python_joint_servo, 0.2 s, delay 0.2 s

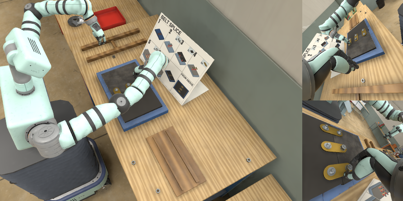R joints 99 15 -48 31 146 -126 -47, 589 16 910, 0 0 -100, -65 76 0, 19, tips 13 18 104, 13 61 105, 6 36 62. L joints 71 95 -40 112 144 -79 -6, 471 271 1004, -1 1 -100, -42 91 1, 0, tips 11 -41 102, 17 -35 103, 3 -39 104. Torso joints 159. Base. Camera 290 -717 1887, 25 50 -83, 90 -44 0
right.servo_j([1.730, 0.260, -0.837, 0.534, 2.556, -2.191, -0.828])
right.gripper.move(0.019)
right.move_thumb(0.013, 0.018, 0.104)
right.move_index(0.013, 0.061, 0.105)
right.move_middle(0.006, 0.036, 0.062)
left.servo_j([1.245, 1.663, -0.706, 1.955, 2.512, -1.377, -0.105])
left.gripper.move(0.000)
left.move_thumb(0.011, -0.041, 0.102)
left.move_index(0.017, -0.035, 0.103)
left.move_middle(0.003, -0.039, 0.104)
torso.move(0.159)
base.move(0.000, 0.000, 0.000)

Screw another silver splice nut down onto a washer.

right.servo_j([1.730, 0.260, -0.838, 0.534, 2.555, -2.190, -0.827])
right.gripper.move(0.011)
right.move_thumb(0.012, 0.023, 0.104)
right.move_index(0.013, 0.055, 0.105)
right.move_middle(0.005, 0.037, 0.061)
left.move_thumb(0.014, -0.047, 0.099)
left.move_index(0.017, -0.033, 0.102)
left.move_middle(0.004, -0.037, 0.103)
